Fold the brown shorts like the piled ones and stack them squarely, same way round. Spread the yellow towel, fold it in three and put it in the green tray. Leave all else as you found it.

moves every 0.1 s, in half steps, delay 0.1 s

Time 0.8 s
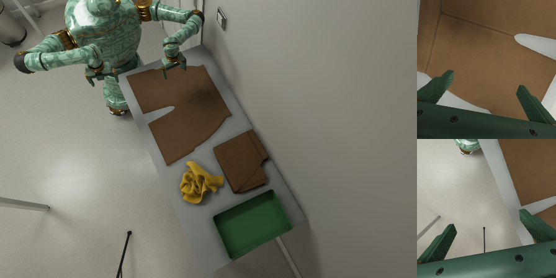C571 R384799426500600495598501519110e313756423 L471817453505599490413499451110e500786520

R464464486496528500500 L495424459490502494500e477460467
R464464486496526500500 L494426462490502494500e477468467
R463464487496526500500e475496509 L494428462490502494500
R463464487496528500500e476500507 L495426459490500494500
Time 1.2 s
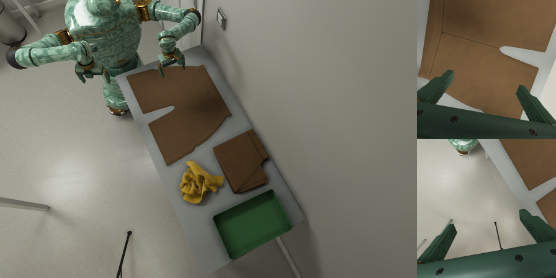C571 R376792422499600492600501498110e306754426 L470800444508598483412499453110e494777513

R463464487496528500500 L495424459490500494500
R463464487494528501500 L494426462490502494500
R463464487494528501500e480492514 L494424462490502494500
R463464487497528502500e483496510 L495426459490502494500
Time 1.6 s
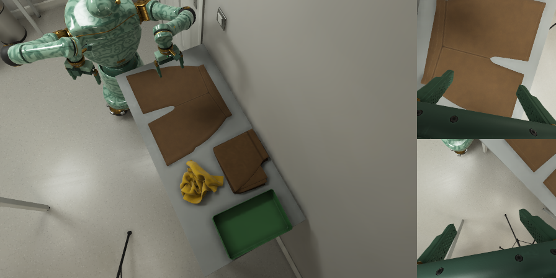C571 R368784419497599489597500477110e301752429 L469784435512596476411499454110e486768507

R463464487497528502500 L494426457490502494500
R463464487496528500500 L493426460490502494500
R472472491496520500500 L496442472493500495500
hold
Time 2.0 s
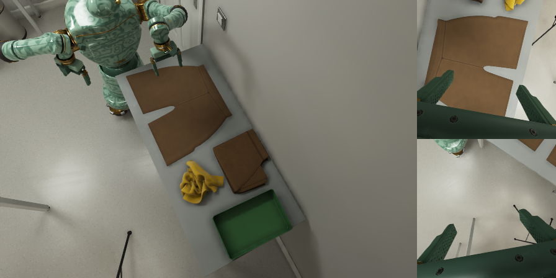C571 R360777416495599488591500459110e297750432 L467769427515594470411500455110e476760500

L502496499
hold
R499498503
L498498501499500498500
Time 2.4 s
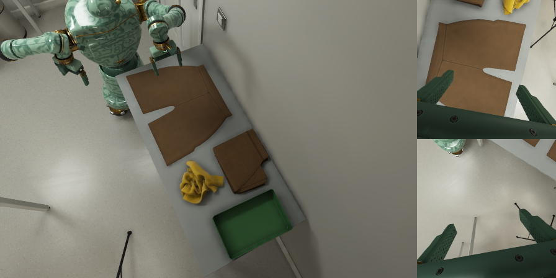C571 R360777416494599487591500458110e297750433 L467769427515594470411500455110e476760500

R498498501500502500500
R498498501
hold
R499498503
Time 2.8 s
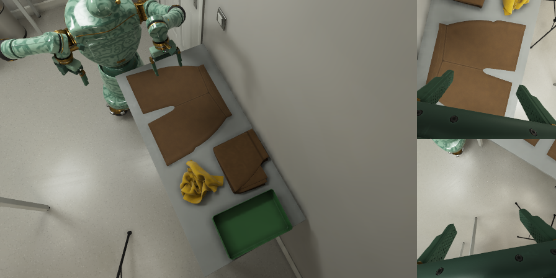C571 R360777416494599487590500457110e297750433 L467769427516594470411500455110e476760500

R499498503
hold
B500499501
B500492508
B500481520
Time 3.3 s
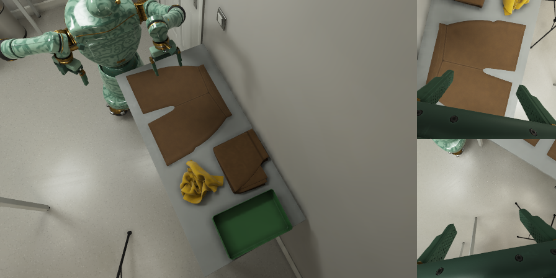C571 R360776416494599487591500458110e297750431 L468769427516594470411500454110e475760501

B501469533
B502458543
B502451551
B502446556
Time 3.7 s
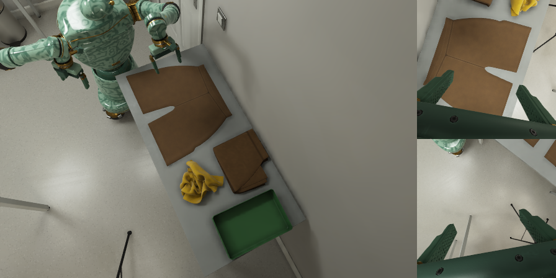C571 R362776408496599487595500470110e297749415 L467769432520594472418500443110e465760506

B503445557
B503448554
B502453549
B501461541
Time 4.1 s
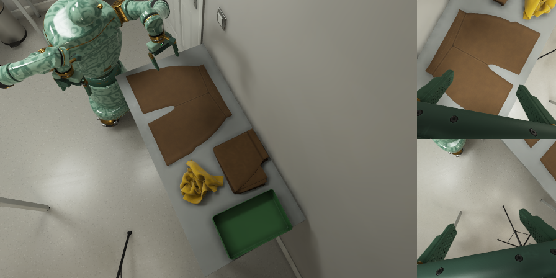C571 R366777397498599486599500486110e301750394 L465769438524594476428500430110e452760511

B501472529
B500484516
hold
hold
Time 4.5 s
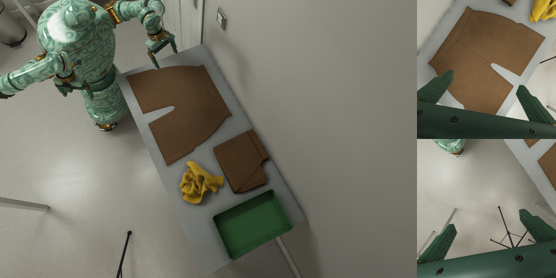C571 R367777393499599486600500491110e303750387 L465769440525594477432500426110e447760513

hold
hold
R509522525502504499495 L514524517502494503495
R520544551502508499490 L530548536503490505490
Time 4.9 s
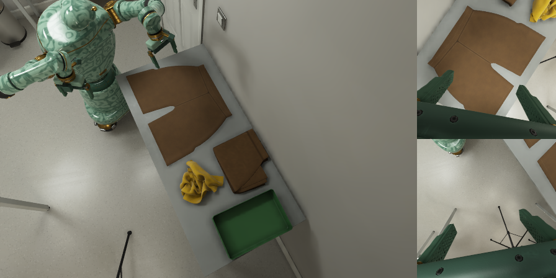C571 R368778395499599487600500490109e304750386 L465771442525594478434500425105e448761514

R527552560503508501500 L538560543502488508500
R525550560503508498495 L534558540502486508495
R522552559505510497500 L533556539504486507500
R522552559503510498496 L534556540504488507496
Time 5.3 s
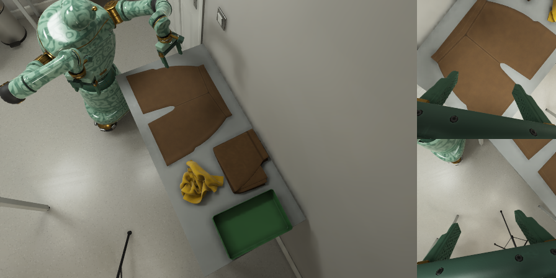C571 R373790408499599488599499483095e313756382 L474784450522596482441498419095e455768523

R525552560504508500500 L535558542504488507500
R525552560504508500495 L534558540504488507495
R525552560503508498500 L533556539504486507500e518538527
R525552560505508497495 L534556540504486507495e517544530
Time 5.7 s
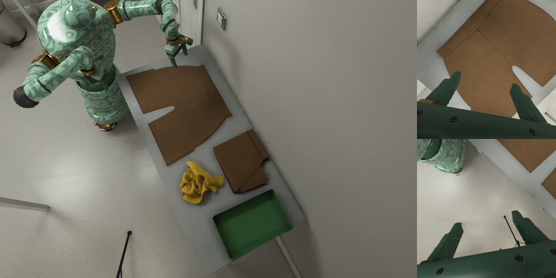C571 R379801421498600490597499477086e325761381 L482797459518597487449498414086e460777530

R525552560505510497500 L534556540504488507500
R525554560504510500495 L534558540504488507495
R524552558504508500500 L534556540504488507500
R523552561503508498495 L534556540504486507495
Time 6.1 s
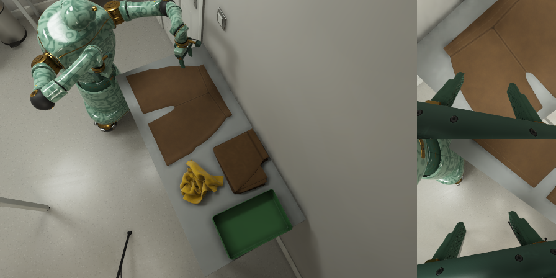C571 R384813433498600493595500470076e339767383 L490809467514599491458497409076e462785537

R523552561503508498500 L533556539503486505500
R524552558503510498495 L534556540503488505495
R524552558503510498500 L534556540504488507500
R524550558505508497496 L533556539504488507496
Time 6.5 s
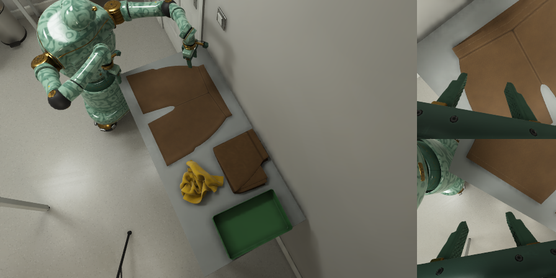C571 R390825446498600495593500463066e352774387 L498822476509599495467498406066e463791542

R524550558505508497500 L534556540504486507500
R524552558503508498495 L534556540503486505495
R524552558503508498500 L534556540503488505500
R524552558503510498495 L534556540504488507495
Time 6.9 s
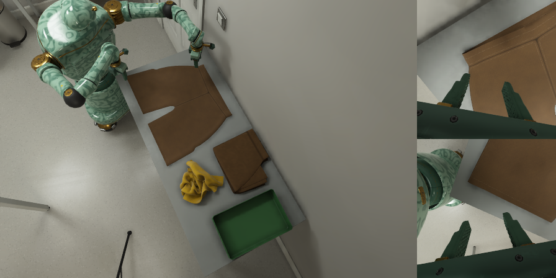C571 R395836458499600498590500457057e364782395 L506835484504600498477499403057e464798545

R524552558503510498500 L533556539504488507500
R523548553503508498500 L530552536503488505500
R514530533 L518530524
R504510511 L505508509
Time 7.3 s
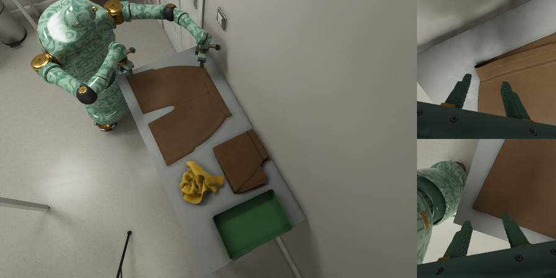C571 R400846469499600500588500452052e372789402 L512846491500600500485500401052e464802545

hold
hold
L500500500500498500500
hold
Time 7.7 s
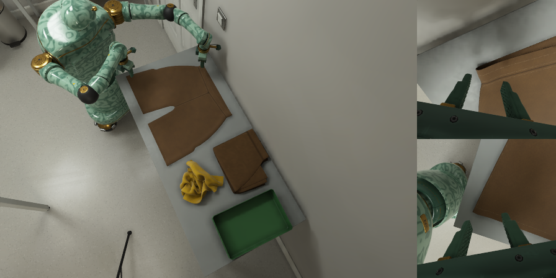C571 R400846469500600500588500452052e372789402 L512846491500600500485500401052e464802545

hold
R502500499
L498498501
hold
hold
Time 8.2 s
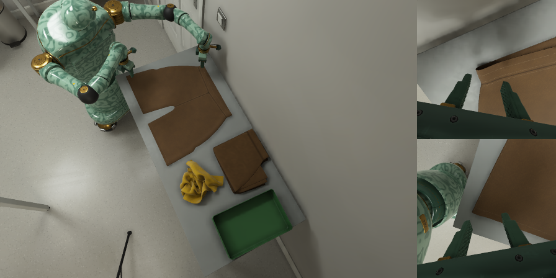C571 R400846469500600500588500452052e372789402 L512846491500600500485500401052e464802545

R497518499 L502516495
R499536498 L504536491
R501544497 L503546489
R500542500 L504542491
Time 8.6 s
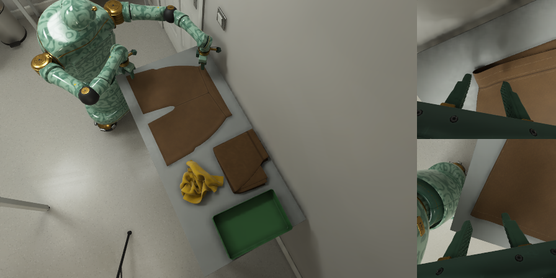C571 R400852468500600500588500452052e372793402 L513852489500600500485500401052e464805543

R498524501 L502524495
R498506501
hold
hold
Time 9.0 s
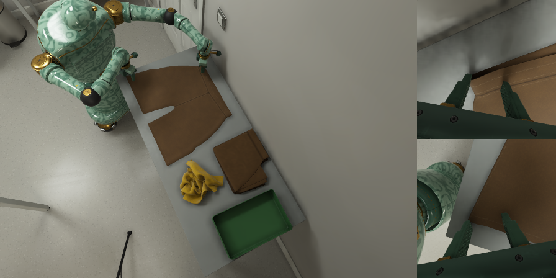C571 R400856468500600500588500452052e372795402 L513856489500600500485500401052e464807543

hold
hold
L498496501
hold
R498500501
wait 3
R500510500 L498510501
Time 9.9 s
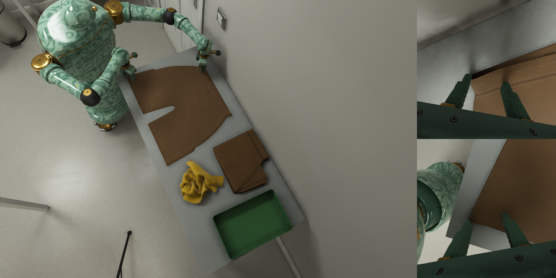C571 R400856468500600500588500452052e372795402 L513855489500600500485500401052e464807543

R500520500 L498520501
R498526501 L498524501
R498524501 L498522501
R498514501 L498514501
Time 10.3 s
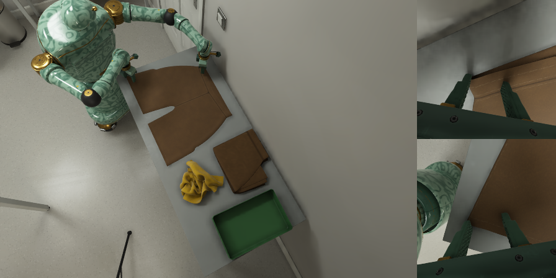C571 R400860468500600500588500452052e373798402 L513860489500600500485500401052e463809543

hold
hold
L500504500
R500504500500500500495 L500502500503502501495
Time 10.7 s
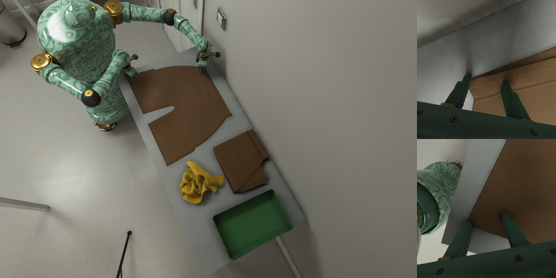C571 R400860468500600500588500452052e373798402 L513860489500600499486499401052e463809543

R502504499 L499502498
R503504498501500502492 L499502498502500499494
R502504496 L500502496
R502504496500500500495 L500502496500500500495
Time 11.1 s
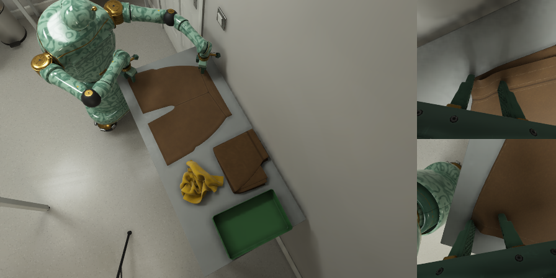C571 R401860468500600500588500452041e373798402 L513860488500600500485500401042e463809542

R504504495 L499502494
R505504497498500501495 L500502496502500499495
R507504496 L500502496
R504504495500500500495 L500502496500500500495
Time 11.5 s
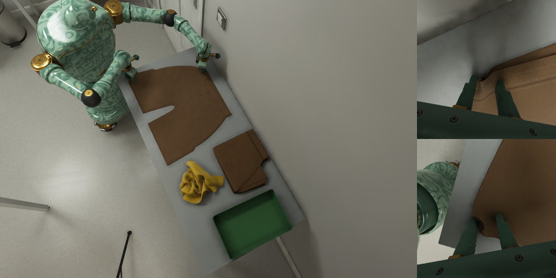C571 R402860468500600500588500452032e373798402 L512860487501600500485500401032e463809541

R504504495e498512497 L499502494
R504504495500500500495e499510498 L500502496501500502495
R505504497 L499502494
R505504497501502502494 L499502494500500500495
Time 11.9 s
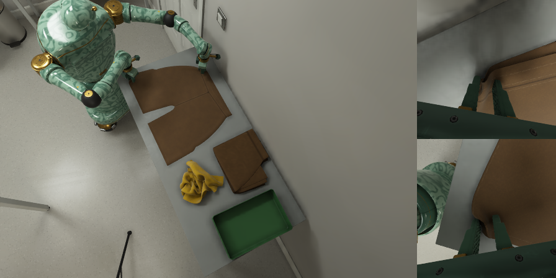C571 R403860467501600500588500452022e372799402 L512860486500600500485500401022e463809540

R505504497 L500502496
R504504495500500500492 L500502496502500499491
R506504494500500500492 L498502492502500499491
R508504493498500501500 L498502492
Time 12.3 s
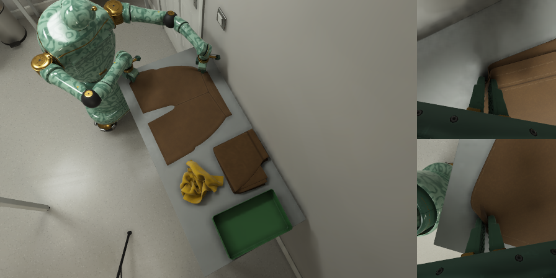C571 R404860466500600501588500452008e372799401 L512860484500600500485500401008e463809539

R505504497498500501495
hold
hold
hold
R504468491503500501500 L501488497500500496500
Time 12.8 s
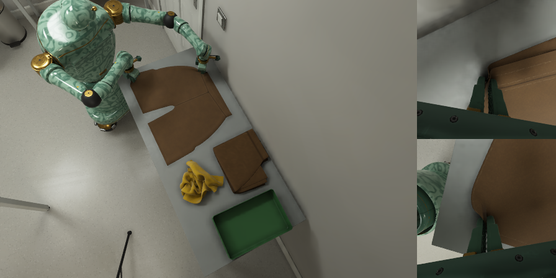C571 R405860466500600500588500452004e373798402 L512860484500600501485501401008e463809538

R507434484506500503500 L502472495501500490500
R510420481509500504500 L501464493501500486495
R511424478509500504500 L501464493501500486500
R514428472507500505500 L505468493502500487500
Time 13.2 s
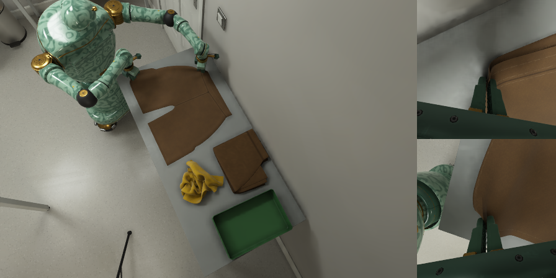C571 R407845462498600506588505452004e369790398 L512853482509600501485503401005e464806540

R515432469507500505500 L506470490502500487500
R515436466507500505500 L505470488502500487500
R518438462507500505500 L503470489502500487500
R520442459507500505500 L504470486504500486500
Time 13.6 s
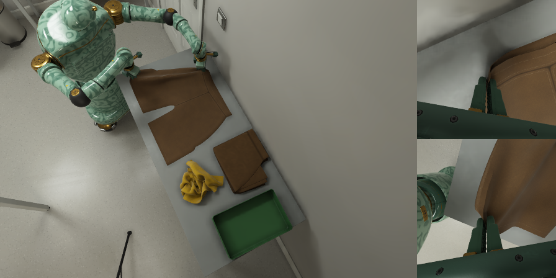C571 R411831454494599512588511453004e365783395 L513847480518598503485506401005e464804539

R522446458507500505500 L506472485504500486500
R523450455509502504500 L507474484502502487500
R524454452509502504500 L507474484502502487500
R524460449507500505500 L508474482502500487500
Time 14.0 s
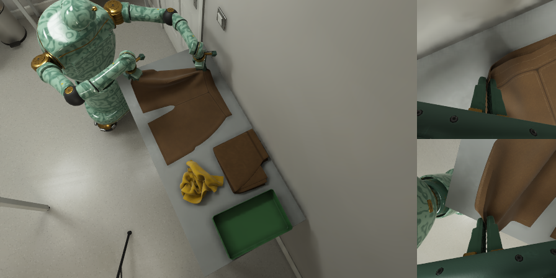C571 R416820444491598519587517454004e362777394 L515841476528596505485509402005e464801537

R525462447506500503500 L508476482504500486500
R525466447506500503500 L508478482504502486500
R526472444506500503500 L510478481502502487500
R526476444507500505500 L510480481502502487500
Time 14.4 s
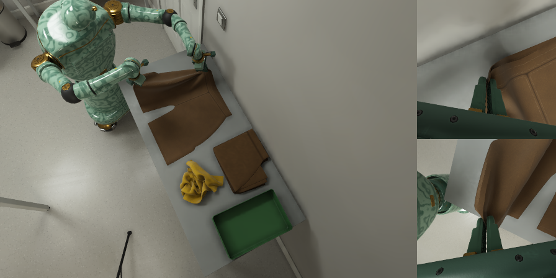C571 R422812432488596525586522455004e361773396 L517837472537593506485513402005e464799532

R526480444507500505500 L511482478501502486500
R527484446506500503500 L511484478503502485500
R526488449505500504500 L509484479502502487500
R516494468 L504490486502500492500
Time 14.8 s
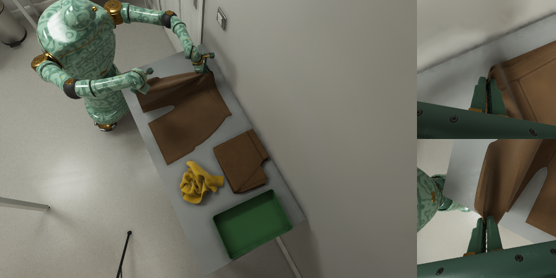C571 R428809420485594531586528456004e365771402 L519833467546589507485516402005e463799528

R504498491500500500500
hold
hold
hold
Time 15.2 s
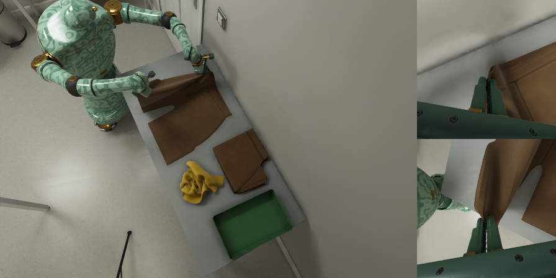C571 R429809419485594531586528456004e366771402 L519833467547588508486516402005e463798527

L501498502
hold
hold
L498498501
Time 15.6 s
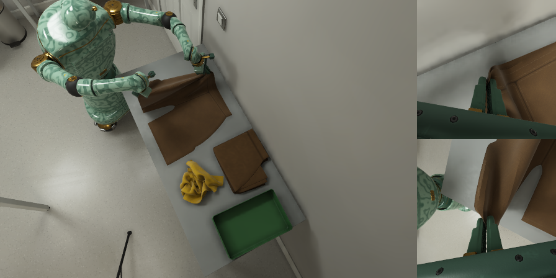C571 R429809419485594531586528456004e366771402 L520833467547588508486516402005e463798527

hold
hold
hold
hold
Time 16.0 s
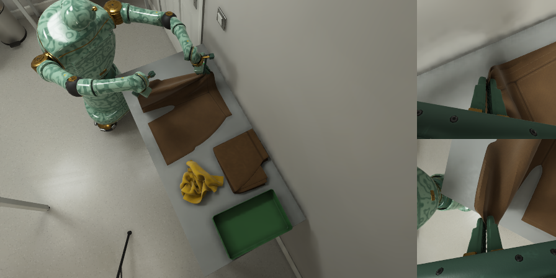C571 R429809419485594531586528456004e366771402 L520833467547588508486516402005e463798527

hold
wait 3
R499498503 L501498502 B500499501
R498498505 L502498503 B501497501
R498498505 L502498503500502500500 B501496502
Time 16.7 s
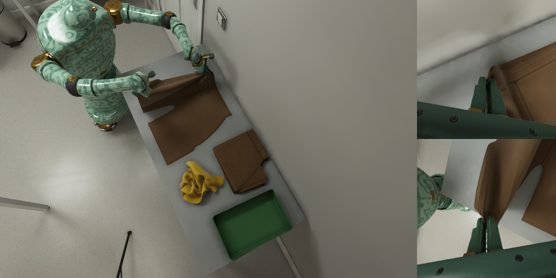C571 R429809419485594531586528457004e366771402 L520833467547588508486516402005e463798527

R500500504 L502498503 B501495502
R501498511 L502498508 B501494502
R501498511500502500500 L503498505 B502493503
R501498511 L504498507500502500500 B502491503
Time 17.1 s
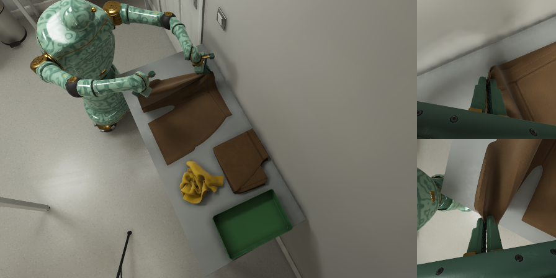C571 R429809419485594531586528457004e366771401 L520833467546588508486516402005e462798527

R501500511 L507498508 B502490504
R501498513500502500500 L505498509 B502489504
R504498516 L508498509499502498500 B503488505
R504498516500502500500 L508498509 B503487505
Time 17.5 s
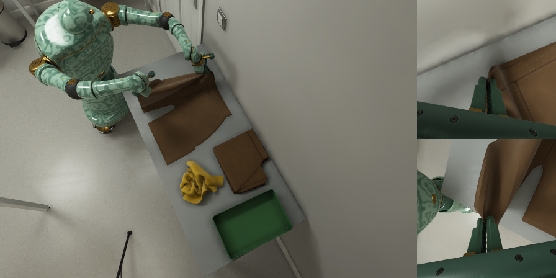C571 R429809419485594531586528456004e366772398 L520833467546588508486516402005e459799526

R504498516 L509498511502502499500 B503487505
R503498517500502500500 L507498512502502499500 B503486506
R504498519500504500500 L509498511500502500500 B503485506
R505498520 L509500511500502500500 B503484506
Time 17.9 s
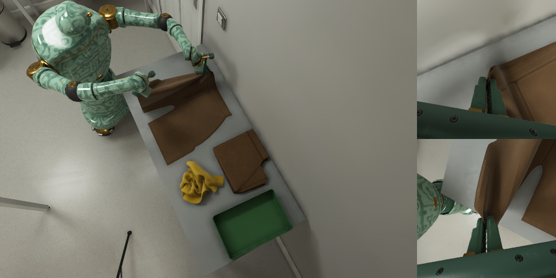C571 R429809419485594531586528457004e367772395 L520833467547588508486516402005e456799524

R505498520500502500500 L510498513 B504484506
R505498520 L511498515500502500500 B504484506
R506498519500502500500 L510498513500504500500 B503484506
R505498520500504500500 L510498513 B503484506
